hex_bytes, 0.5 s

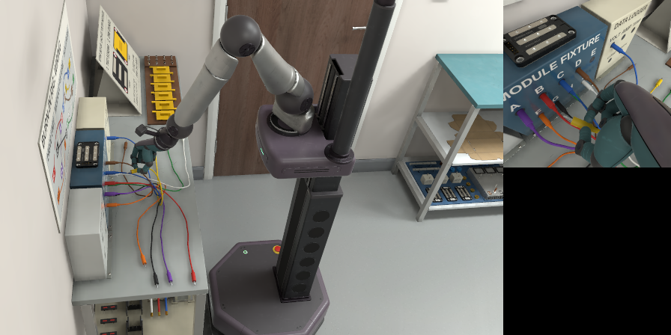R -234 1128 1144, -25 88 -40, -58 20 79, 1, tips 18 34 107, 19 55 109, 6 45 63, -10 43 56, -22 41 51. Base. Camera 1295, 7 68 73, 99 -11 0

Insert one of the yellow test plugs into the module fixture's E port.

7AECC38096C0874C2CFFF7F87FF80C8008008008008008008008008007FB80080E800800800
